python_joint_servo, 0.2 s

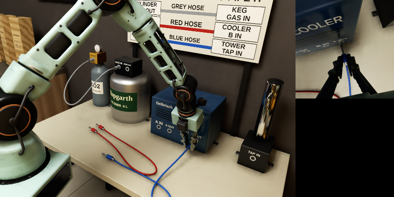R joints 32 42 -21 105 57 28 -77, 445 -393 828, 33 -10 -94, -31 -95 0, 15. Torso joints 330. Base. Camera -338 -428 1358, 88 24 -41, 27 -96 3
arm.servo_j([0.565, 0.736, -0.360, 1.829, 0.991, 0.486, -1.349])
arm.gripper.move(0.015)
torso.move(0.330)
base.move(0.000, 0.000, 0.000)

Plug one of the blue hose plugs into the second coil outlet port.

arm.servo_j([0.552, 0.763, -0.373, 1.779, 0.974, 0.505, -1.310])
arm.gripper.move(0.000)
